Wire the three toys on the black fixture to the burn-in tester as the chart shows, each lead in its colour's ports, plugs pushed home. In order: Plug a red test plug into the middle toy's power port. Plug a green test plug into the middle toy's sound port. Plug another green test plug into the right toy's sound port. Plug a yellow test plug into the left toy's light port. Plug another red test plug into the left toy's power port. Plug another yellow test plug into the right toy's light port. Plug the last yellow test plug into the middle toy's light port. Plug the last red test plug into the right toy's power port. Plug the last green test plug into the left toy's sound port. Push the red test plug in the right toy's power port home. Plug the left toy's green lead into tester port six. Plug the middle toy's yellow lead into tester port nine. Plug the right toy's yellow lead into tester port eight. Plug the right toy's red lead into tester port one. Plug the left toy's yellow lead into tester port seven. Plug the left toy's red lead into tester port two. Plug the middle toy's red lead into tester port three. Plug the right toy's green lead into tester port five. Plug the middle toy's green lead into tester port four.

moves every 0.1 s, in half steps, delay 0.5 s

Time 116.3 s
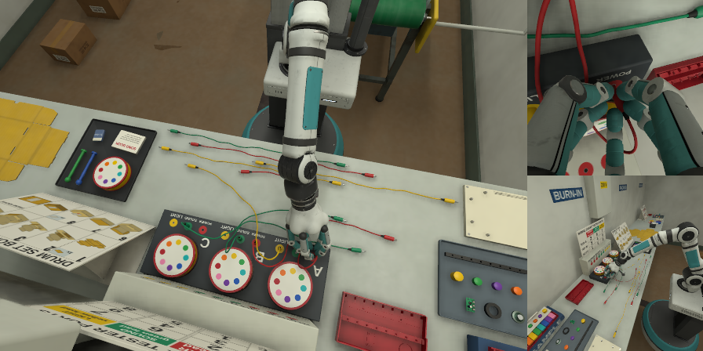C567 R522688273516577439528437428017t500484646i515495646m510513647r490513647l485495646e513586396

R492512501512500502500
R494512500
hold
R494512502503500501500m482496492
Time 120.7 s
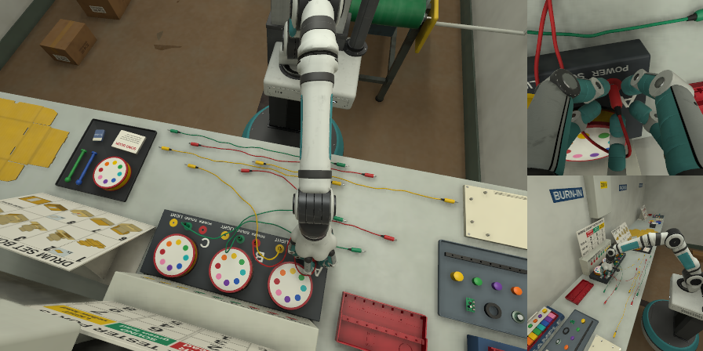C567 R522688269508596473526472408029t500478646i522493646m513519646r488520646l478493646e515595381

Ri495502500m497496500r503496500l505502500
Rt500505500i495502500m497496500r503495500l505502500
Rt500499500i495502500m499500500r504495500l505502500
R497506497t500499499i499500499m500500499r501499499l506502499
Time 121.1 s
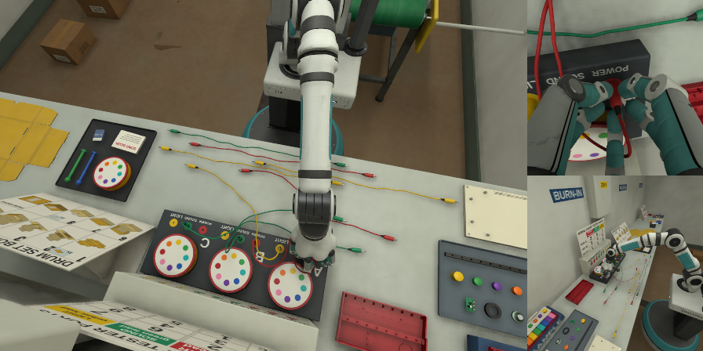C567 R522688270508596473526472408019t500483646i518494647m511515647r489514647l482494647e515595381

R496512500t500504498i495502497m496495497r504494496l505501497
R496516500t500516492i479507486m487482487r513481485l520506486
R498518501t500526484i467511473m479471473r521471472l532510472
R498520501t500529478i461512465m476467465r524467463l537512464
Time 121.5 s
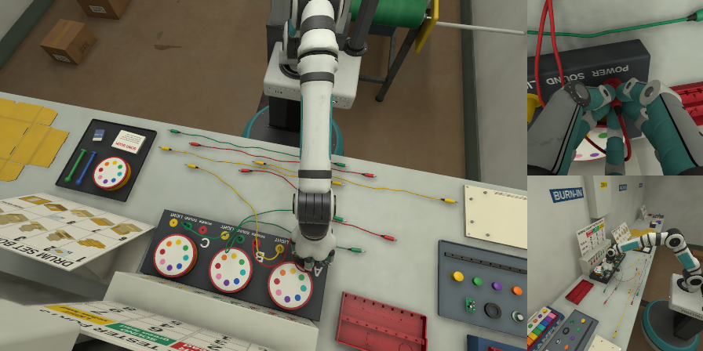C567 R522688270508596473526472408011t500487647i513496647m508511647r492511648l488496647e515595381

R497522499i462511465r524467463
R497522499
hold
hold
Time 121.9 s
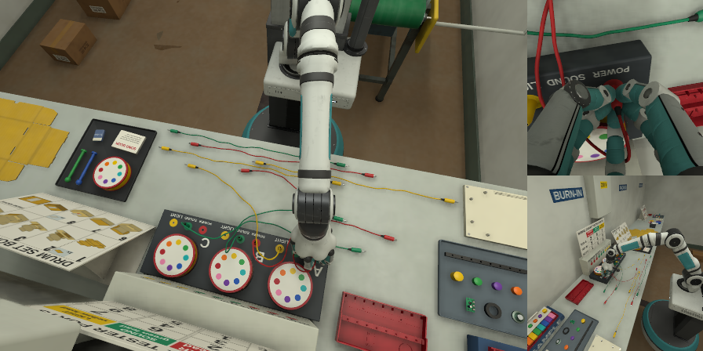C567 R522688270508596473526472408008t500489646i512497647m508510647r493509647l490497647e515595381

R497516497t500525481i465510468m478469468r522469466l534509468
R495512498t500512490i479505483m487481482r513481481l520505483
R495510498t500493499i501498497m501500496r499501496l497498497
R495506498t500484501i513494501m508510500r491512500l485494501
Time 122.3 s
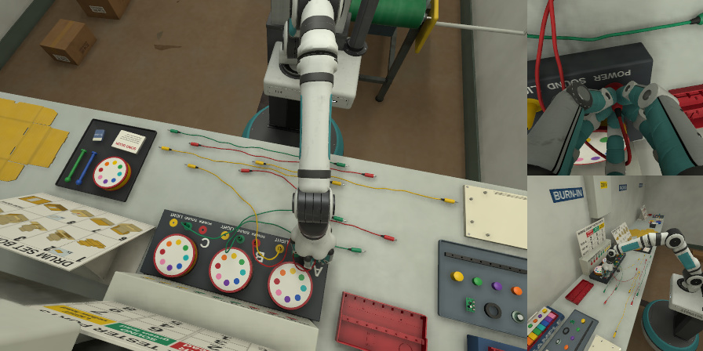C567 R522689270508596473526472408005t500491645i511498646m507510646r494509647l491498646e515595381

R495502498t500483502i515494501m509512501r490513501l483494502
R496496500i515494502m509513502r490514502l485495503
R496490500t500496501i506498502m504505502r493510502l494498502
R496486500i501500501m501501501r495507501l499500500
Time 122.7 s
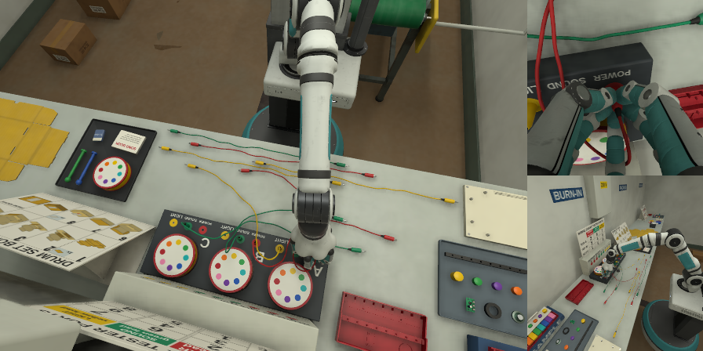C567 R522689270508596473526472408006t500490645i511497645m507510646r494509646l491498645e515595381

R493486505t500501500r497504501l501500500
R494488511t500501500r499501501
R492492518
R490494523r503496500
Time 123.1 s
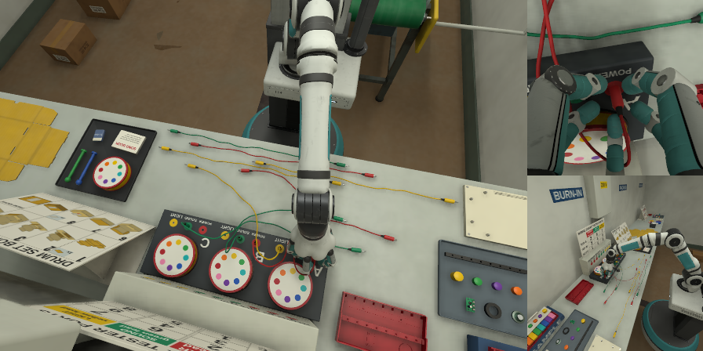C567 R522689270508596473526472408038t500473646i526491646m516522646r484522646l475492646e515595381

R489498526r503495499
R488500529r503496499
R489496531
R489488532502502499500r501499500
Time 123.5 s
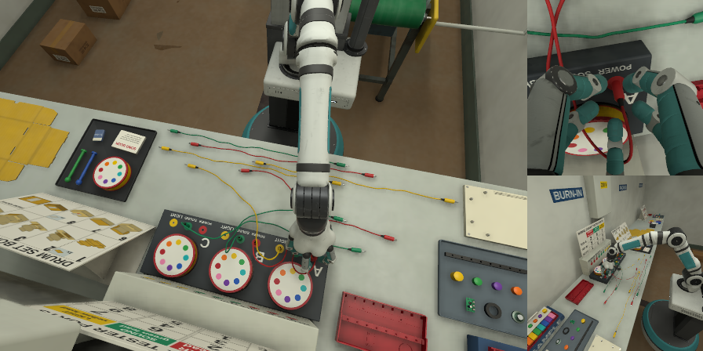C567 R521685272508596473526472408041t500474647i525492647m516522647r481526647l475492647e515593383

R491480541507510495500
R493474546511518491500
R500476543516530485500
R509482539518538482500
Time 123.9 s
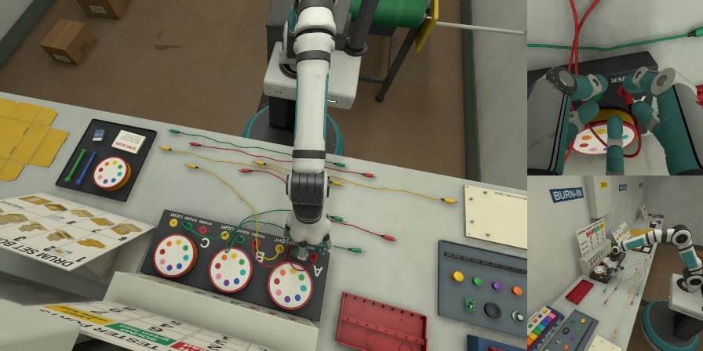C567 R519684279508596473526472408037t500474647i525492647m516522647r484522647l475492647e514590389

R518486534522542480500
R521488530524542479500
R521492530522542480500
R521492530522542480500
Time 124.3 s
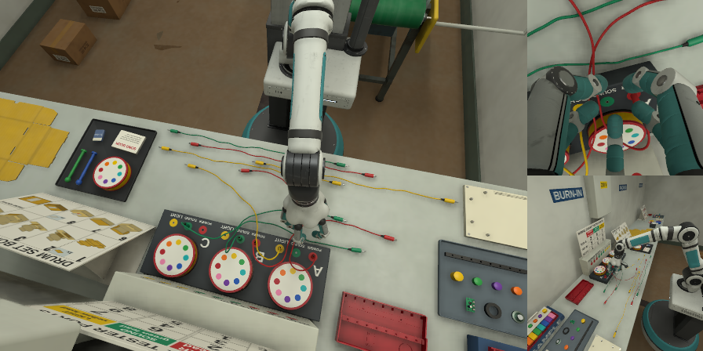C567 R518678288510597477515476404037t500474647i525492647m516521647r484521647l475492647e514585396

R521494530521542478500
R520498528521542478500
R518502529521542478500
R518506529521544478500
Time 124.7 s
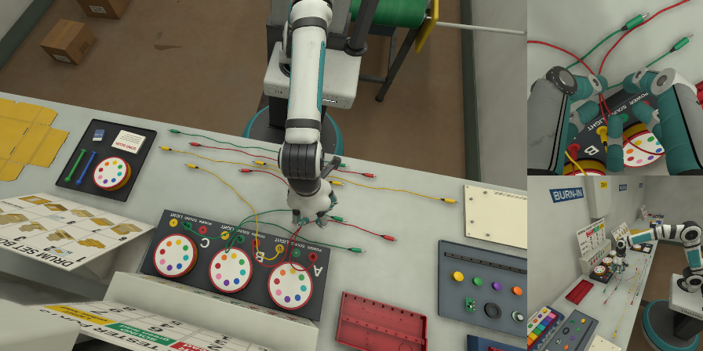C567 R523674296519597488481492402037t500474647i525492647m516521647r484521647l475492647e514584399

R518506527521544478500
R520506528522542480500
R520510528522542480500
R518512529521542478500
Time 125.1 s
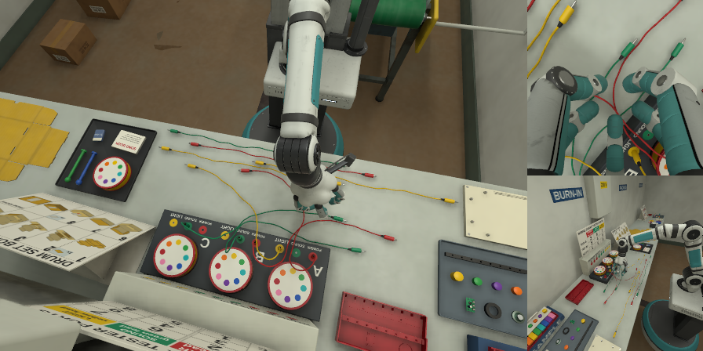C567 R528673303530595494454509412037t500474647i525492647m516521647r484521647l475492647e513583401

R518514527521542478500
R518516527521542478500
R517520526521542478500
R514522524522542480500
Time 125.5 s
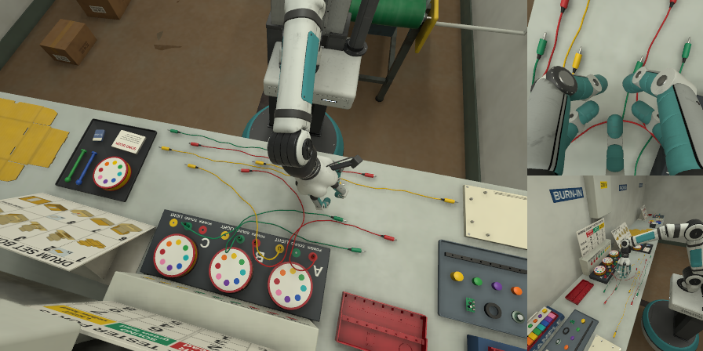C567 R534673311544590498429533438037t500474647i525492647m516521647r484521647l475492647e513582404

R514530524522542480500
R513538523520542481500
R509550516517536482500
R504558509512528487500
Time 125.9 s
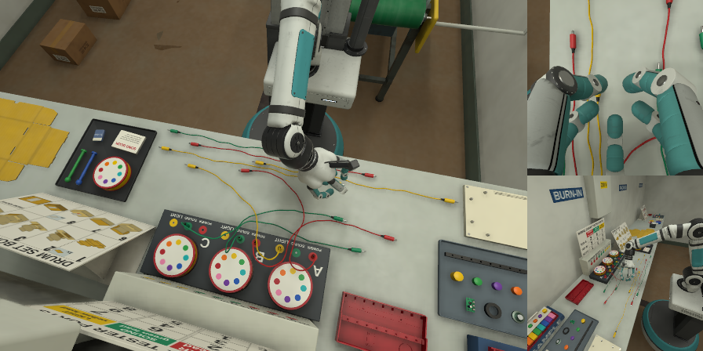C567 R539676317557582495421553470037t500474647i525492647m516521647r484521647l475492647e512580408

R499554503510518492500
R497540499507510495500
R497522499
R497508499500502500500
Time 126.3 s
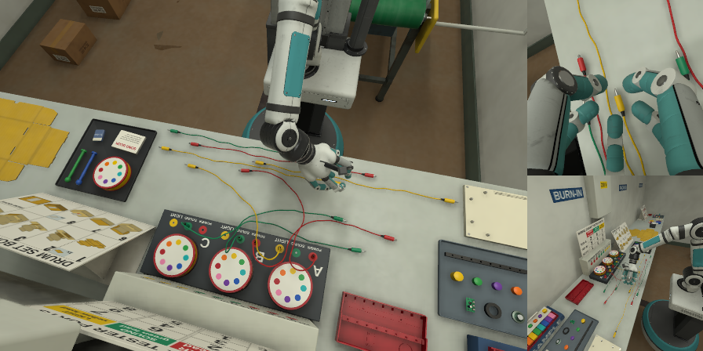C567 R542681322565575488425566501037t500474647i525492647m516521647r484521647l475492647e512579411

hold
hold
hold
hold
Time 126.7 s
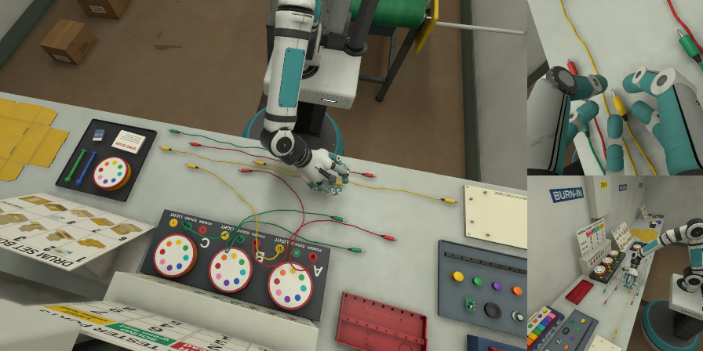C567 R543691323568571484431570517037t500474647i525492647m516521647r484521647l475492647e511581407

R497502497
R498502494
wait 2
R497502499
hold
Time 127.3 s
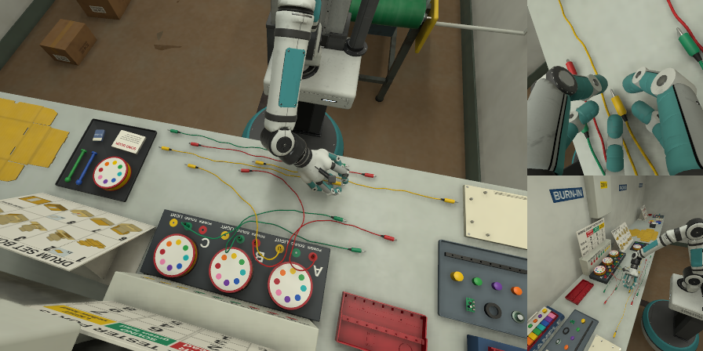C567 R543692323568571483431570518037t500474647i525492647m516521647r484521647l475492647e511581407

R500506504
R505514513499500498500
R509522516
R506530515
R504530509
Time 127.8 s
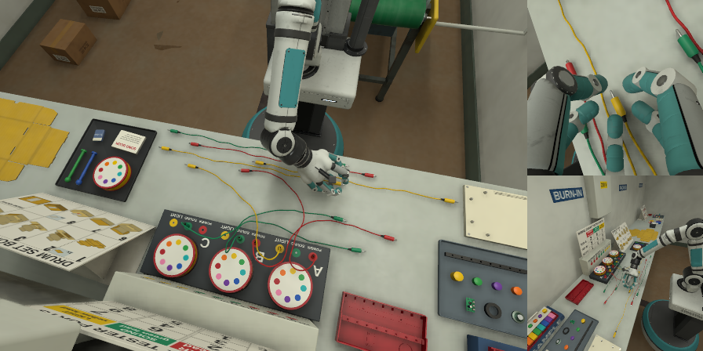C567 R543691323568571483431570518037t500474647i525492647m516521647r484521647l475492647e511581407

R499526503
R497518499
hold
hold
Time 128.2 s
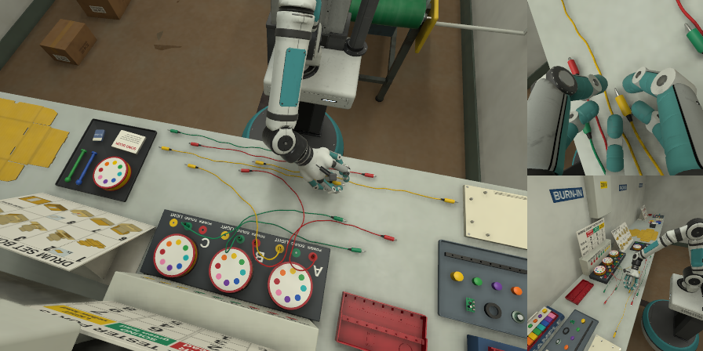C567 R545694325569571483432571517037t500474647i525492647m516521647r484521647l475492647e511581407

Rm499501500
hold
Rt500504500i496501500m498498500r502499501l503501500
R498508496t500505500i495502500m496495501r503498501l507502500
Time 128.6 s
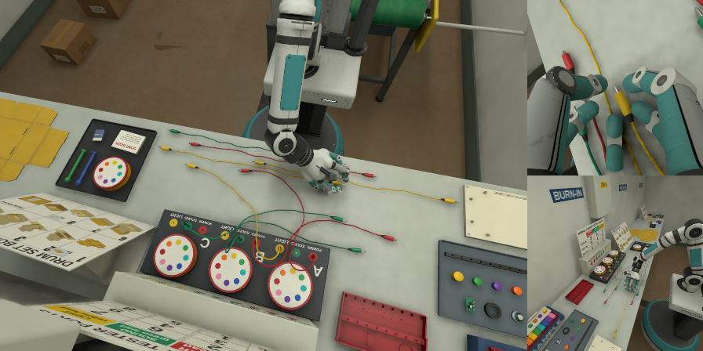C567 R545698327569571483432571518035t500474647i525492647m516521646r484520646l475492647e511582405

R497510499t500505500i495502500m497497501r503497501l505502500
R497512499t500505500i494502500m497497500r504497500l505502500
Rt500505500i494502500m497497500r504497501l505502500
Rt500502499i496501498m497498499r503499499l504501498
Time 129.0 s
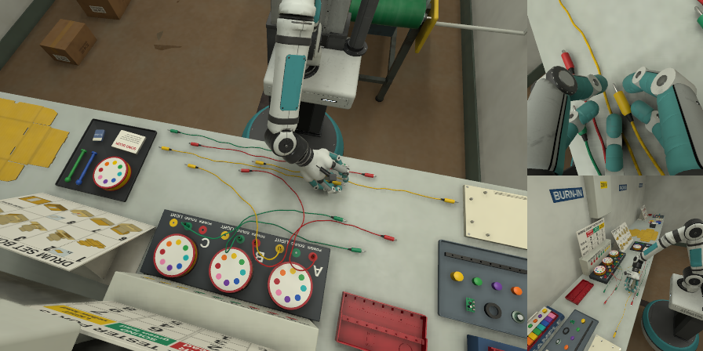C567 R545698327569571483432571518035t500474647i525492647m515520646r485519646l475492647e511582405

R499502498t500506497i492503495m493494496r506495496l509503495
R499492498t500509495i488504493m490489493r509491493l513504493
R499478498t500509496i488504494m489489493r510491493l512504494
R498468496i492502496l508503496
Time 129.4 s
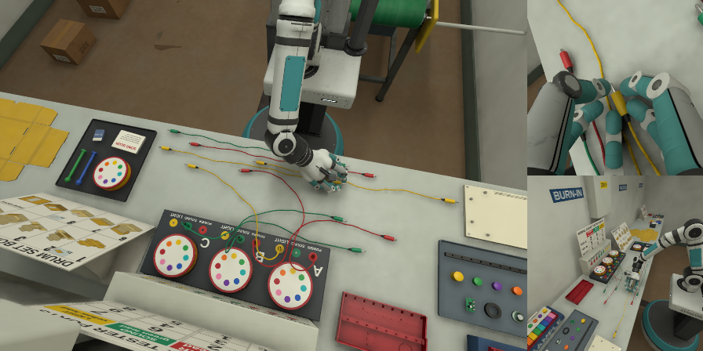C567 R545699327569571483432571518025t500479647i521493647m513516647r487515646l480493647e511582405

R497470497
R497482497i495502497
R497492497l505502497
Rt500496503i507498505m499505502r501505503l493498505
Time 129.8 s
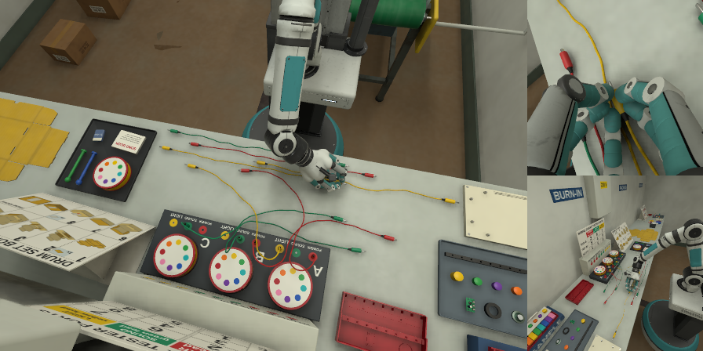C567 R545699327569571483432571518016t500485645i513496644m511512646r489511645l487496644e511582405

Ri507498504m499506502r501506503l493498504
Rm498506501r502506502
Rr504504501
Rm497502499
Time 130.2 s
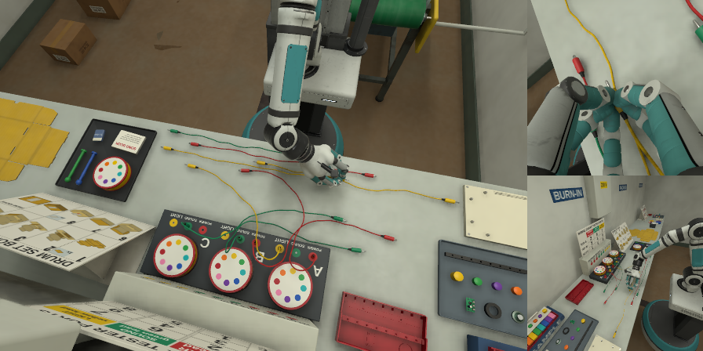C567 R546692327569571483432571518010t500488644i508497642m511509645r489509644l492497642e512580410

Rm496500499
Rr505499499
Rm495498499r505498498
R497502497m495497498
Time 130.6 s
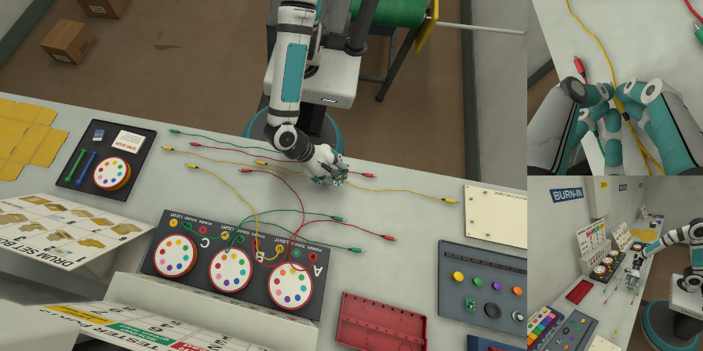C567 R546692327569571483432571518018t500485646i513495646m512513647r488513647l487495646e512580410

R497484497498496505500r505497497
R496460500496492510500m494497497
R477446501492484518500m494497497r506497497
R447448502490478528500m494497497
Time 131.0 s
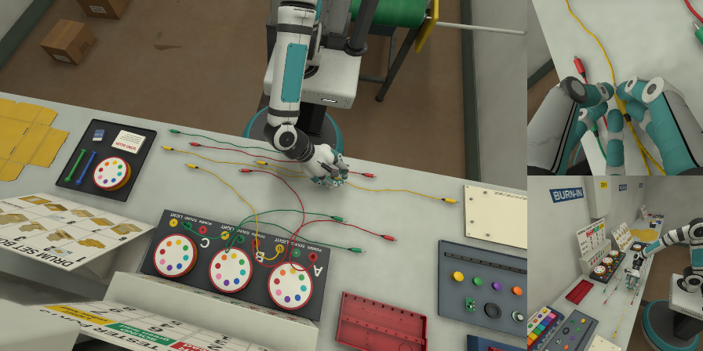C567 R546692327569571483432571518021t500484647i515495646m512516648r489516649l485495646e512580410

R421460502487476531500m493497497r506498497
R408476501487476531500
R401488501489474532500r507498497
R398494503489476532500
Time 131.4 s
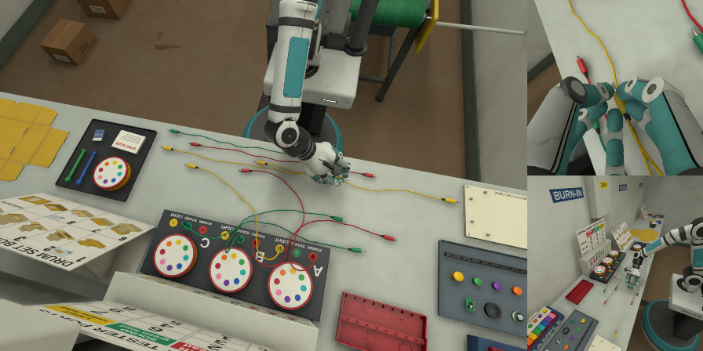C567 R545687327566573483429568514019t500484647i515495646m511515648r489514648l485495646e513579414

R396498505487476531500m493498498
R396498505487476531500m492498498
R396498503489476532500r508499497
R397498501489476532500m492498497
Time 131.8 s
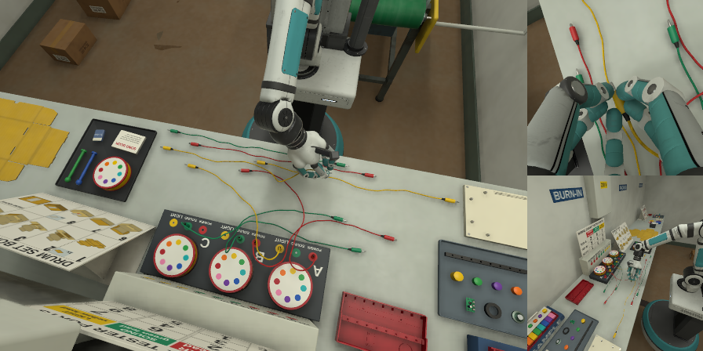C567 R530678328552584486415552495017t500484647i515495646m511513647r489513647l485495646e513577422

R396498495489476532500
R397500490489478531500
R395502486489478531500m492498497r509499497
R394504485488476533500
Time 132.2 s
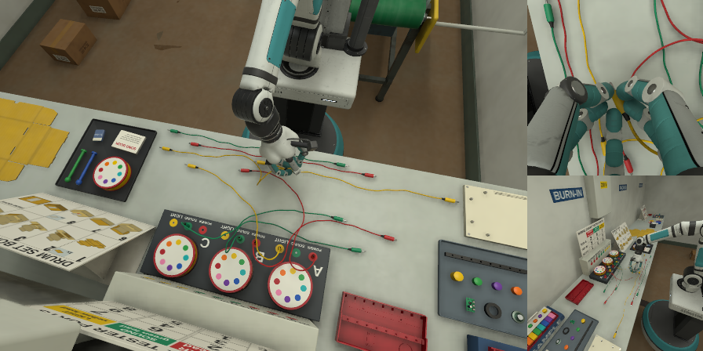C567 R508676330534593485408529474017t500484647i515495646m511513647r489513647l485495646e513577424

R399506480488476533500m491499497
R401504473489476531500
R401504464489478531500m491499496r510499497
R402504456489478531500
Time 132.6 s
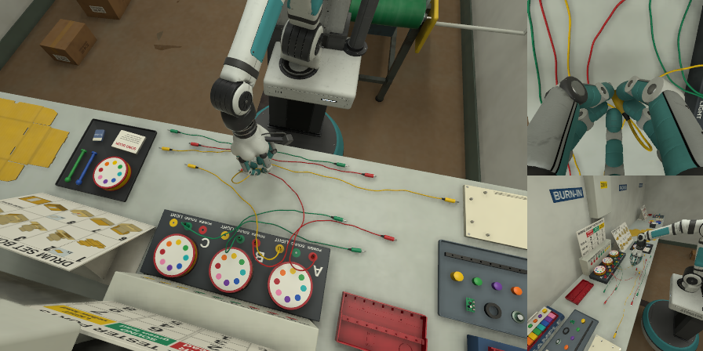C567 R485675329515597480410505456017t500484647i515495646m510513647r489513647l485495646e511577424

R405506448488478529500
R409512440488478529500
R413514434488480529500m490499497r511499497
R414514431488480529500
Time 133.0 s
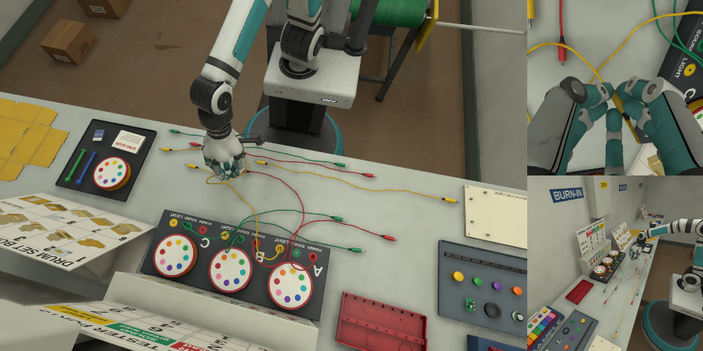C567 R465675326498596473419483443017t500484647i515495646m510513647r489513647l485495646e508577421

R425522438489482526500
R441532444491484521500
R462534455493488514500m489498496
R479532470495494509500
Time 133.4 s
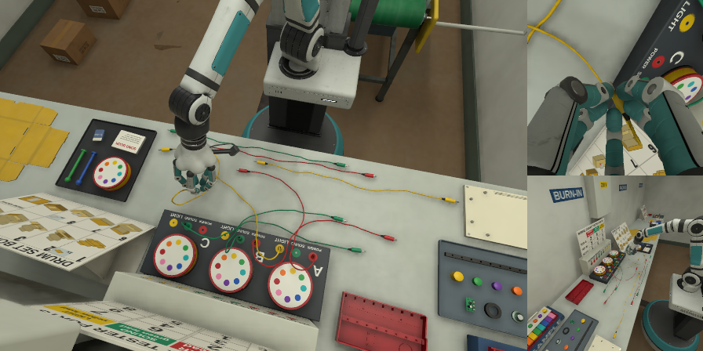C567 R444675316484592463436462433017t500484647i515495646m511513646r489513647l485495646e501580413

R491524484498498505500r511499496
R495514493m488498496
hold
Rm488498495
